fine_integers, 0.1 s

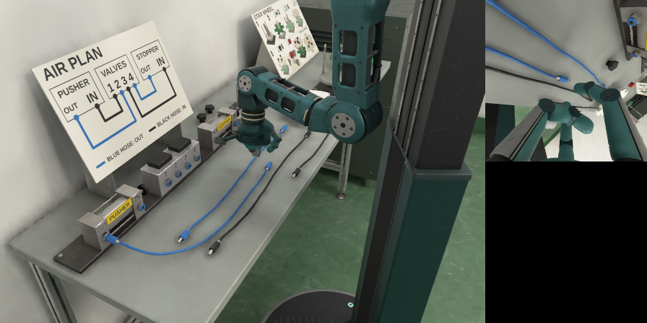R 240 -192 905, -13 -50 -85, -22 -82 52, 34, tips 0 29 106, 20 12 153, -20 12 152. Base. Camera 210 793 1534, 7 -83 -56, -100 -6 -3
23954,-19155,90509,25750,-3394,-869,3419,0,2911,10642,2042,1179,15265,-2035,1175,15231,0,0,0

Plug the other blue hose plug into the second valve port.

22482,-21327,88508,25622,-3811,-1104,3383,0,2916,10637,2025,1185,15268,-2013,1136,15304,-2,0,-4
